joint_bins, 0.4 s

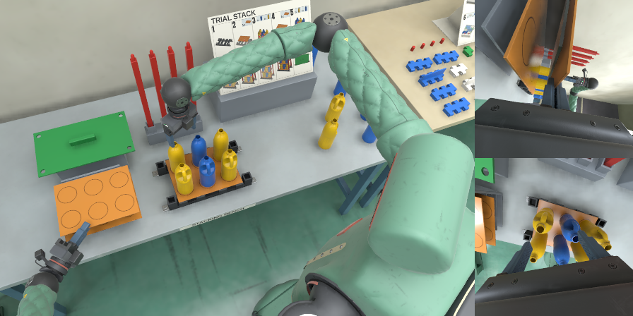R joints 95 29 -99 102 -88 82 68, 759 -3 977, 0 0 -100, 8 -100 0, 90. L joints 85 67 -123 90 28 56 132, 763 408 864, 34 -94 0, 0 0 100, 2. Torso joints 671. Base. Camera 149 414 1997, 34 -40 -85, -71 -70 4

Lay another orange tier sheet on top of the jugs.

137 168 124 168 130 129 191 210 149 144 129 157 117 108 145 0 127 128 128 128
